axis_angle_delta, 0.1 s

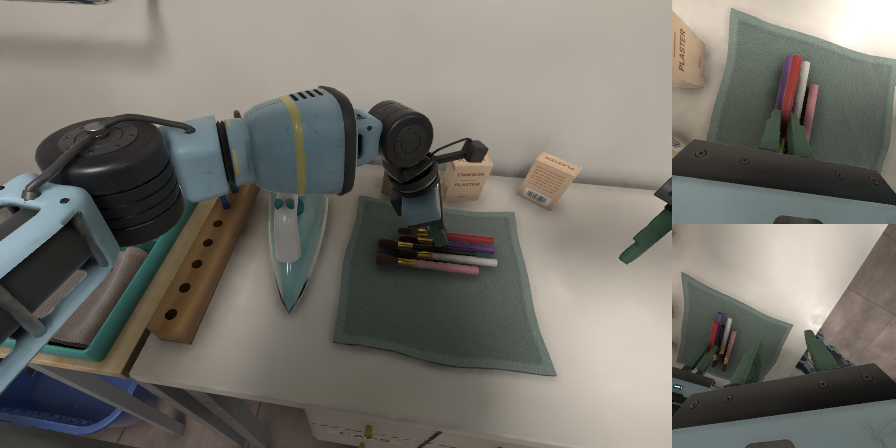R 420 -285 1011, 0 0 -100, -79 -62 0, 56. L 568 -107 865, 0 -47 -88, -100 0 0, 11. Base. Head 9 49. Camera 200 12 1283, 65 10 -75, 15 -99 0

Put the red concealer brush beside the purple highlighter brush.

right position: 0.0 0.0 0.0
left position: 0.0 0.1 -1.0; rotation: 0.14 -0.84 0.53 0.1; gripper: 0.7
head: 0.2 0.0
